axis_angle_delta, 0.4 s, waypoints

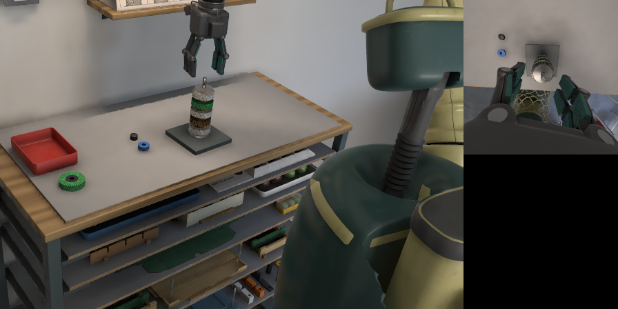R 672 69 220, 0 0 -100, 0 -100 0, 66. Camera -475 659 756, 73 -45 -52, -46 -88 12

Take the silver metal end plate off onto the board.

position: 0.0 -0.6 -5.0; rotation: -0.96 0.28 -0.08 0.3
